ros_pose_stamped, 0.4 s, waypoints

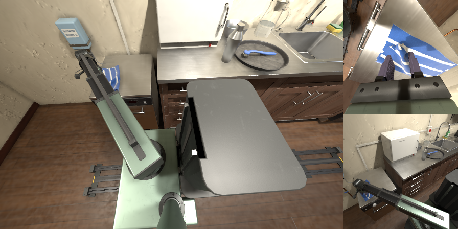R 425 -576 803, -1 0 -100, 77 -63 0, 36. Base. Camera -50 102 1381, -3 -52 -85, -100 7 0
pose: {position: {x: 0.4255, y: -0.5762, z: 0.8025}, orientation: {x: 0.903, y: 0.429, z: -0.004, w: 0.000}}
gripper: {position: 0.0355}
base: {forward: 0.0000, left: 0.0000, turn_left: 0.000}

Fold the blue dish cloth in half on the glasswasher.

pose: {position: {x: 0.4437, y: -0.6219, z: 0.8024}, orientation: {x: 0.949, y: 0.314, z: -0.001, w: 0.003}}
gripper: {position: 0.0715}
base: {forward: -0.0002, left: 0.0000, turn_left: 0.000}
